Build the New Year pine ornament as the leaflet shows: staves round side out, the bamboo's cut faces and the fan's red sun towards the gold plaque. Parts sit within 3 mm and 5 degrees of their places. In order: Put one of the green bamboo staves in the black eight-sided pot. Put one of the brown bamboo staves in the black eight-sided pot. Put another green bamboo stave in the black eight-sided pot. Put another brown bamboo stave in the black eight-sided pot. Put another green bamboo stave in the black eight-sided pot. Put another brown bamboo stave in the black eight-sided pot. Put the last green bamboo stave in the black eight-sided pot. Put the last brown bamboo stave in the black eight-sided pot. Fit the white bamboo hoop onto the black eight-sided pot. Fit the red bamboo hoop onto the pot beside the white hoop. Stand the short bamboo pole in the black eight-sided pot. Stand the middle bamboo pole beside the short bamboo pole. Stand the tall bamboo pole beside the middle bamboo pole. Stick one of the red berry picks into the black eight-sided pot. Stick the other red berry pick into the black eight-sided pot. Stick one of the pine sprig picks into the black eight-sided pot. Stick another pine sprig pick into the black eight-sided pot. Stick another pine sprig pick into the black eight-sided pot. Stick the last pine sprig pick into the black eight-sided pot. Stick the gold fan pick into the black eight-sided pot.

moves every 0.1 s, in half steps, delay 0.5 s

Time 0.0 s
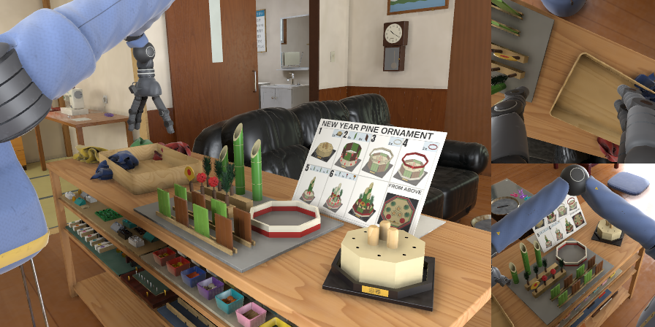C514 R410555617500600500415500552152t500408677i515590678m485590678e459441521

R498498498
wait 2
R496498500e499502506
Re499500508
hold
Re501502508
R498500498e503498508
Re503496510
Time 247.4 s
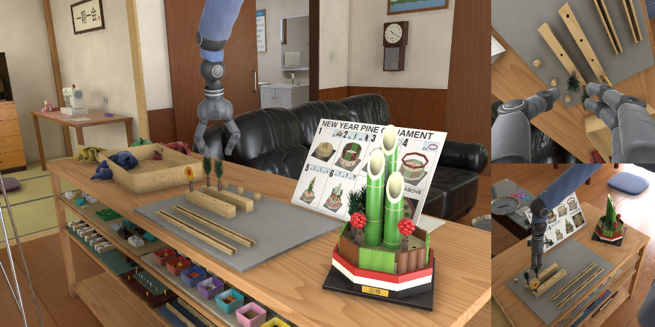C514 R473570575499599517400500494044t500466677i515533678m485532678e506425477

R498510500
hold
hold
Rt500509500i500492500m500491500
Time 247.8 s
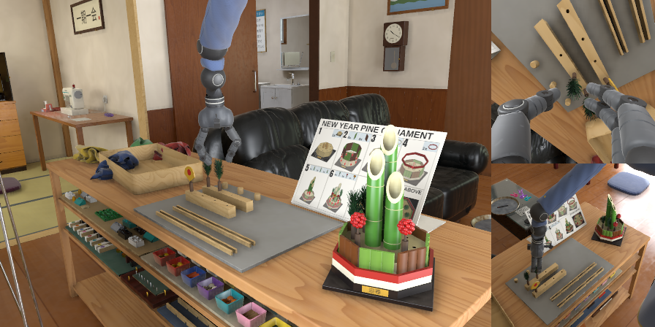C514 R473578576499599517400500494044t500466677i515533678m485532678e504431479

Rt500503499i500499500m500498500
Rt500510497i500493498m500493498
Rt500506500i500495500m500495500
Rt500504500i500496500
Rt500502501i500497501
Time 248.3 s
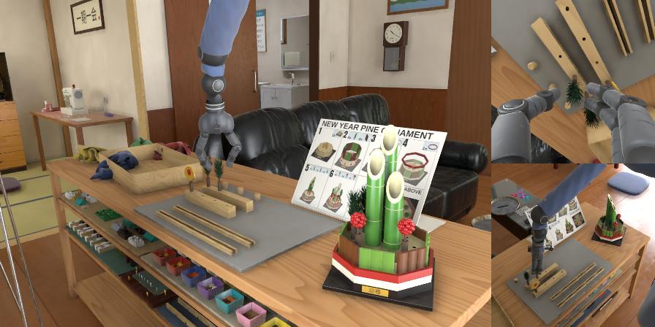C514 R473580576499599517400500494044t500466677i515533678m485532678e504432479

Rt500499500i500500501m500499500
Rt500506498i500496499m500495498
Rt500508497i500495498m500494498
Rm500495498
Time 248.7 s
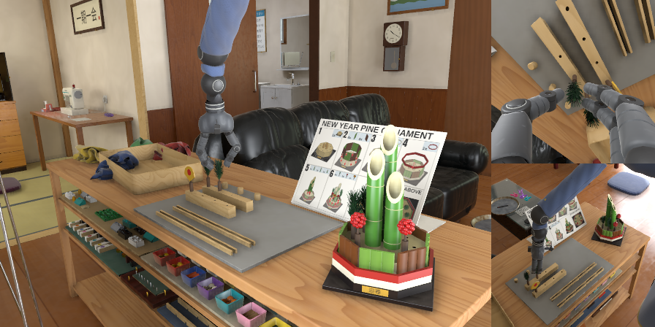C514 R473580576499599517400500494027t500476676i515526677m485525678e504432479

Rt500508497i500495498m500494498
Rt500509497i500494498m500493497
Rt500510497m500492497
Ri500493498
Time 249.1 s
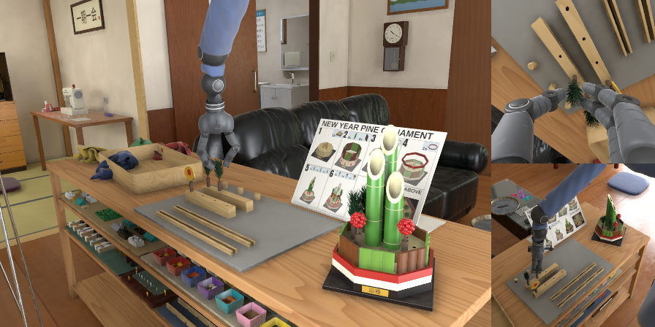C514 R473580576499599517400500494024t500477676i515524678m485523678e504432479

Rt500510497m500491498
R498486500e504486496
R498464500
R504436498500498500500
R515418491500494500500
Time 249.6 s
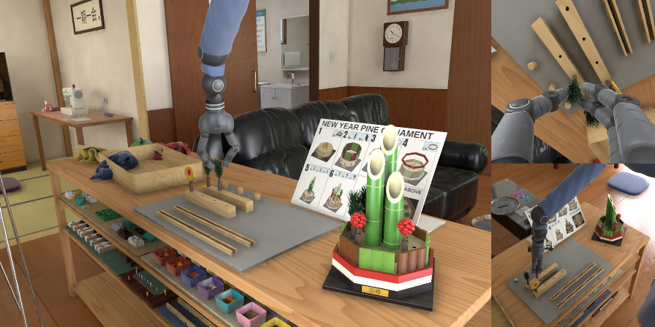C514 R473580576499599517400500494022t500478675i515523677m485523677e504432479

R546420480500486500500
R581448465500474500500e535446443
R608474454498464500500t500512496i500492498m500490497e537458437
R618484450498460500500i500491498e536472433
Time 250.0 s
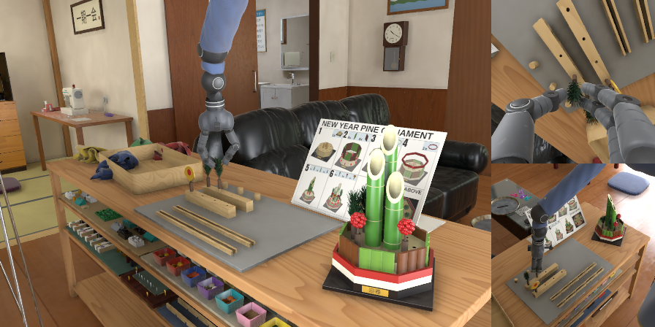C514 R473575576499598517400500494022t500478675i515523677m485523678e505427478

R618484448500462500500m500489497e538496426
R614486444500462500500e536506427
R611486440498460500500e536512427
R607486434498460500500t500510497i500492498m500490497e532520427
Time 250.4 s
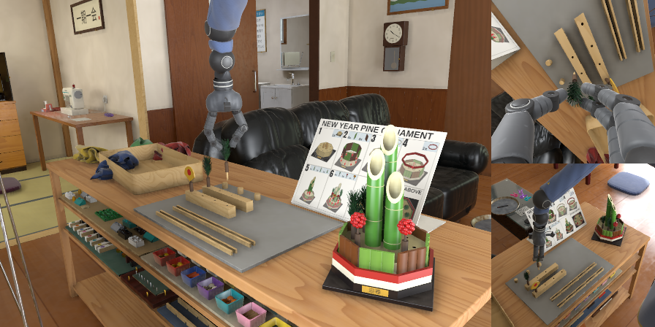C514 R486562571497598518402501480022t500478675i515523677m485523678e512415468

R604486429500460500500i500493498m500491497e528518427
R600486423500460500500t500509497i500494498e521498440
R597484419500460498500m500492497e519502440
R593482416498458498500t500508497i500495498e519502444
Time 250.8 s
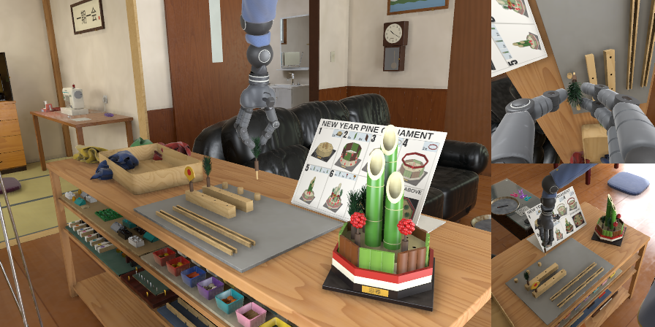C514 R511559560492598516412500453022t500478676i515523678m485523678e519415453

R590484410498458498500m500493498e517508444
R587482410500458500500e512502451
R582486406498458500500e514510453
R582484405498458498500t500509497i500494498m500492497e512512455
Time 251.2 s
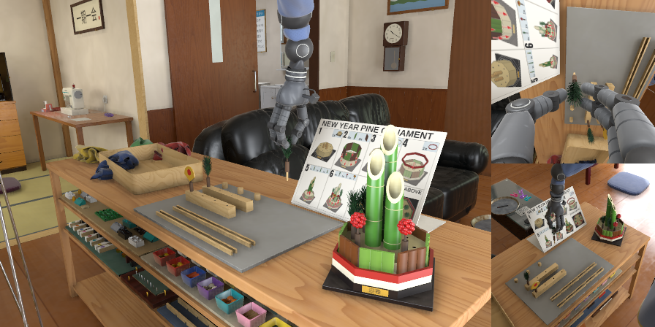C514 R530557546488598513427500432022t500478676i515523678m485523678e523416442

R576484401498458498500e510508457
R571484395498458500500e508506459
R563484392498458500500e506506457
R559484388498458500500i500493498m500491497e510506451
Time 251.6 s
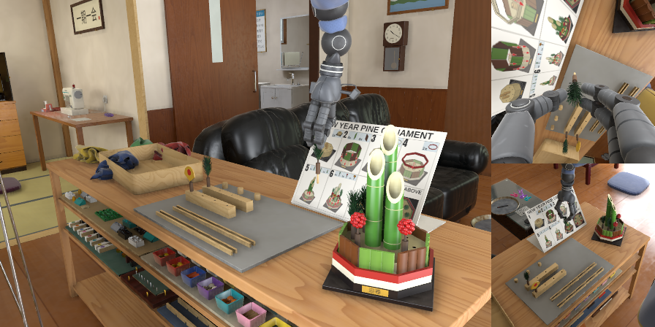C514 R553554525484598509454501411023t500478676i515523678m485523678e527416428

R552482385498460498500e504504449
R546484384498460500500
R542488382498460500500
R538494382498462500500e503504448
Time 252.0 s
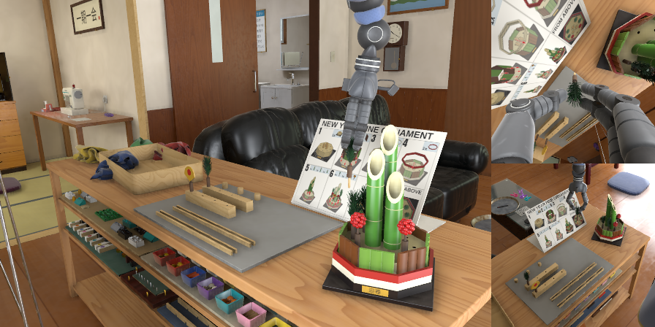C514 R569551504482598503483500401022t500478676i515523677m485523678e529416417

R525508395498468498500e503516446
R505534419498476500500e503528462
R490544451498486500500
R484540475498494500500t500508498i500495499m500492498
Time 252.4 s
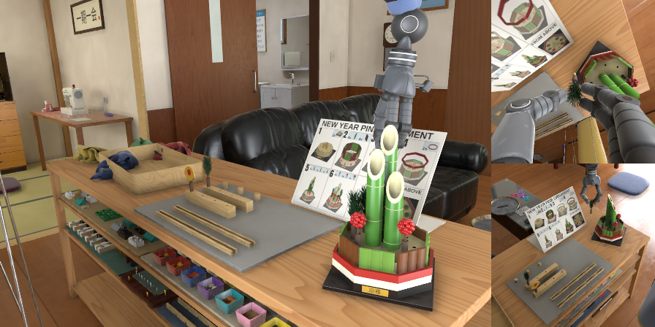C514 R581548479482598498513501401022t500478676i515523677m485523678e530414405

R487522491500498498500t500507498i500496499m500493498
Rt500506498m500494498
hold
R496496500i500496499
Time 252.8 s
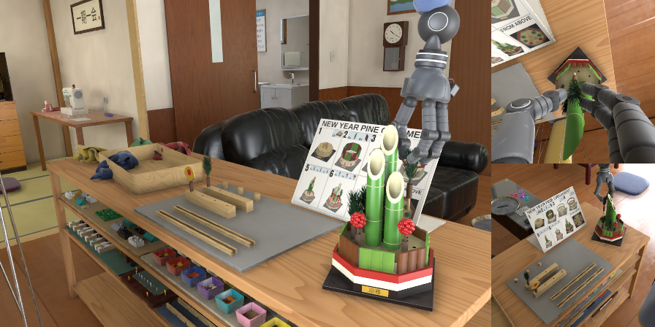C514 R585553460483598495534500406022t500478676i515523677m485523678e530417395

Rt500506498
Ri500497499
hold
R496496502
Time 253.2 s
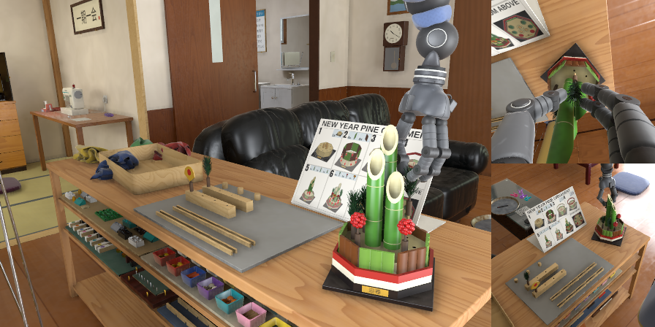C514 R584558457484599494535500406023t500478676i515523678m485523678e530418393

hold
hold
R496496500
hold
hold
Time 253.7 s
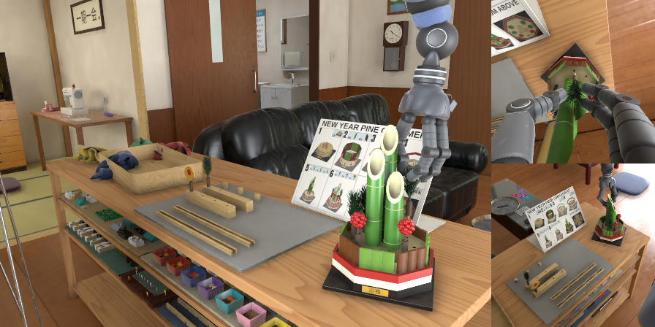C514 R584558457484599494535500406023t500478676i515524678m485523678e530418393

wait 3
R498502500
R498506502
R500510504
R500510504
R498510502
R496508500e498526502
R496508498e500530498
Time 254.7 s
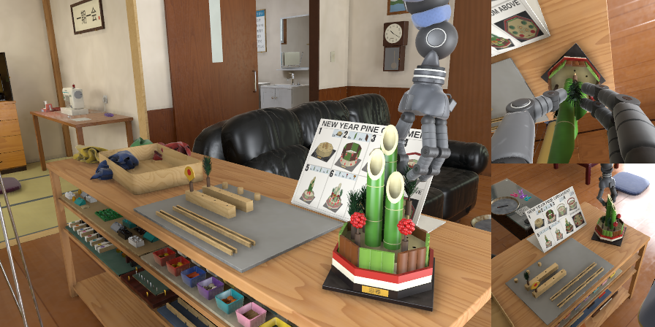C514 R584558458484599494535500406023t500478676i515524678m485523678e530419394

R494510497e498530496
R492510499e498520500
R492508499
R492510499
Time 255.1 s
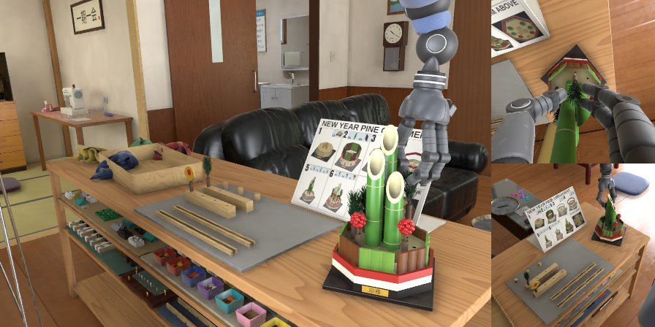C514 R584561458484598494535500406023t500478676i515524678m485523678e530420395

R496506498502500500500
hold
R496500500
hold
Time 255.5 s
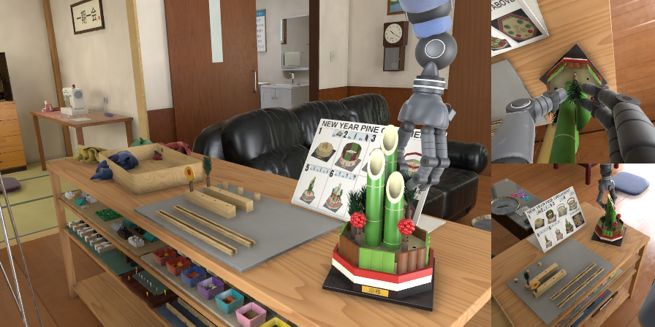C514 R584564458484599494535500406023t500478676i515524678m485523678e530425394

hold
R496504500
R496512500
R496518500
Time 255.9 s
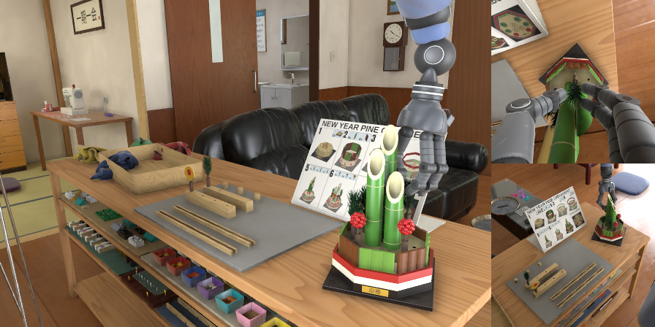C514 R583565458484599495535501406023t500478676i515524678m485523678e530425394

R498518500
R498518498
R496516498
R496508498
Rt500505498m500496499
